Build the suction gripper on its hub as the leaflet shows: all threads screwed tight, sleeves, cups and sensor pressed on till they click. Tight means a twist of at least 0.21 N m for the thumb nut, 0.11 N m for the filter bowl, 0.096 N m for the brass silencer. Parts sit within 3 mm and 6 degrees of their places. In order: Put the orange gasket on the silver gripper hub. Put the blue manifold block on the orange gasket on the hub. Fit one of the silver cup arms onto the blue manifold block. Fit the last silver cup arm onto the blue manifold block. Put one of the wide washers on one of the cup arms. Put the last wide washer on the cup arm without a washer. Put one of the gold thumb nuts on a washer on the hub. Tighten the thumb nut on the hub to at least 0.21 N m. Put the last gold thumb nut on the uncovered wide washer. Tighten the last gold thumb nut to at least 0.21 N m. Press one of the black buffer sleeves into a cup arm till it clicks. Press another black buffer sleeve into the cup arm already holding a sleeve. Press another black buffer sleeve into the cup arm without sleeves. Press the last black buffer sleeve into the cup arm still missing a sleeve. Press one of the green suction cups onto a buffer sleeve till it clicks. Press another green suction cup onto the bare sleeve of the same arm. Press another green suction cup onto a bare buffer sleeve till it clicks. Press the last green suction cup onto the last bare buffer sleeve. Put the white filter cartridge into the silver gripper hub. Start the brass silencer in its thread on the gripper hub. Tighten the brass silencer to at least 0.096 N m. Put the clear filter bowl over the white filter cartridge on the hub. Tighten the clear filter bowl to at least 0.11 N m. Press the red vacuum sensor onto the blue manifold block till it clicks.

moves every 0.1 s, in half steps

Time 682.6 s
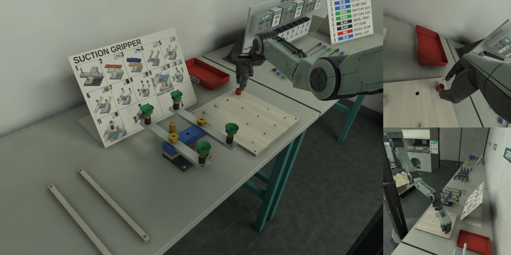C538 R555657519500600502489498599018t520530649i520582650m508553590r487548579e586586407

hold
hold
R498500501
hold
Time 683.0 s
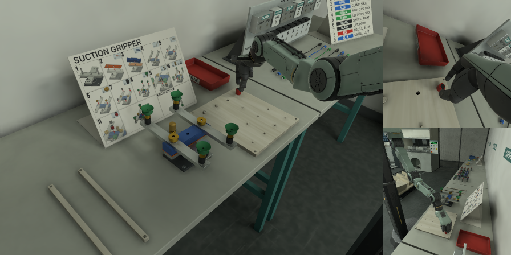C538 R555658519500600503489497599018t520530649i520582650m508553590r487548579e586586406

R500500500
hold
hold
R500506500
R500518500
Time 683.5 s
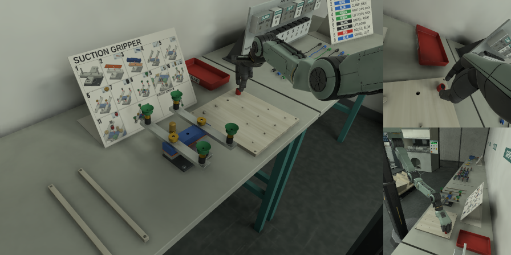C538 R555659519500600503489497599018t520530649i520582650m508553590r487548579e586586407

R500526500
R500528500i500499500
R500520500t499504500i500495500
R500508500500502500500t500508500i501492500
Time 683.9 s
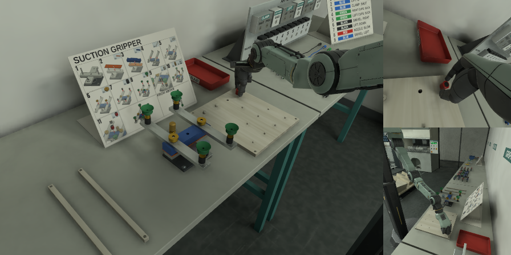C538 R555664519500600502489498599018t520530649i520582650m508553590r487548579e585583409

Rt500510500i501489500
Rt500507500i501494500
Rt500502499i500496499
Rt501508497i502491497m500500497r500500498
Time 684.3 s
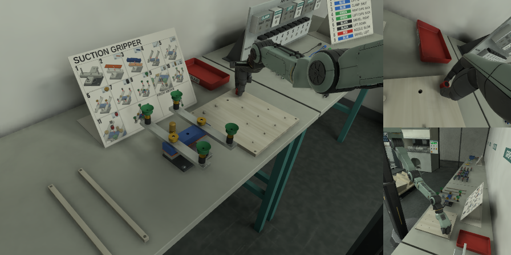C538 R555664519500600502490498599009t519536650i521576651m508553590r487548579e585583409

Rt501514496i502485495m500499496r500500496
R499488498t502516495i503485495
R499472498t502517495i502484495m500500496r500500496
R488458490500498500500m500500496r500500497
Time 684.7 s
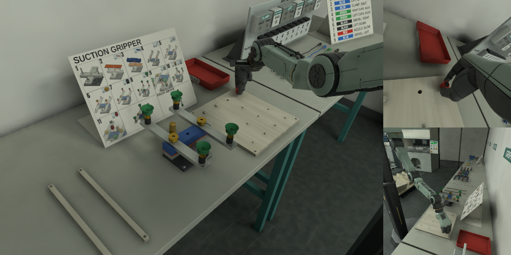C538 R555662519500600503490497599007t519537648i521574650m508552585r487549575e586585407

R473446476500494500500m500500496r500500497
R459446458500490500500m500500496r500501497
R447450444499486498500
R438458431497482499500t502516496m500500496r500501497
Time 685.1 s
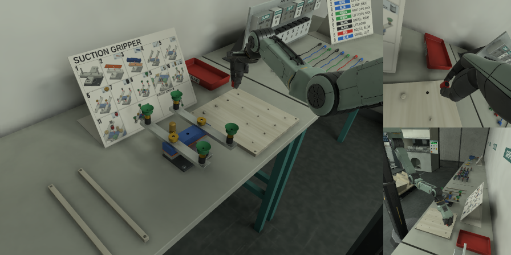C538 R546650511500600503483497599007t519537648i521574650m508553580r487549571e584594398

R436464423498478501500
R436470419498476501500m500501497r500501497
R436474414497476499500
R438476413497478499500
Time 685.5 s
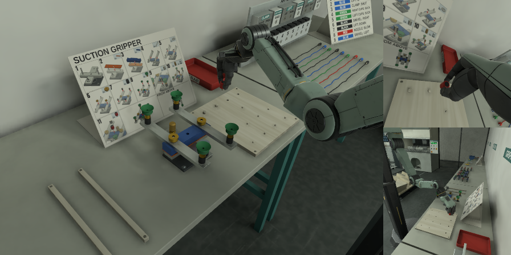C538 R532643493500600503467497594008t519537649i521574650m508553577r487550568e582602387

R441480411497478499500m500501499r499501499
R444482408497476499500
R446484407497476499500
R446486404496478502500
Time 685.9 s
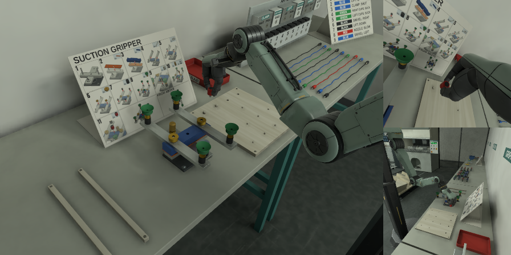C538 R520639473500600503451497587008t519537649i521574650m508554576r486551567e581608377

R450490402496478502500
R453492400497476499500
R458494400497476499500
R460498399497478499500
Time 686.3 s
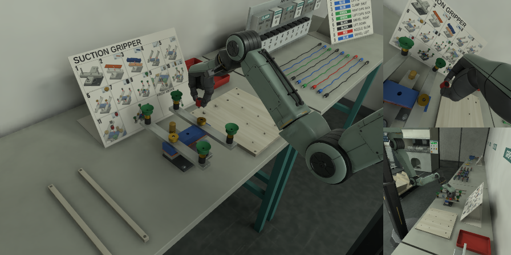C538 R510636451499600502437498578008t519537649i521574650m508554576r486551567e581613366

R466502403497482499500
R472506413498486501500
R479510427498490501500
R485514447
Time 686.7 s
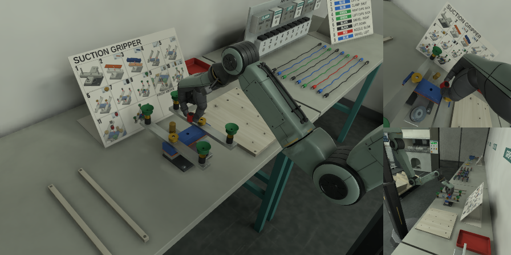C538 R504637434499600502429498571008t519537649i521574650m508554576r486551567e583616356

R492516468
R497516486
R498512496
R499510498
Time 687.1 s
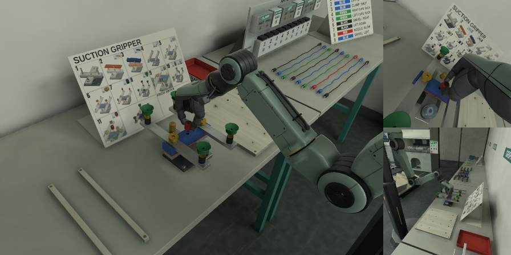C538 R502641428499600501429498570008t519537649i521574650m508554576r486551567e585617354

R500506500t503516495
R500504500500498500500
hold
hold
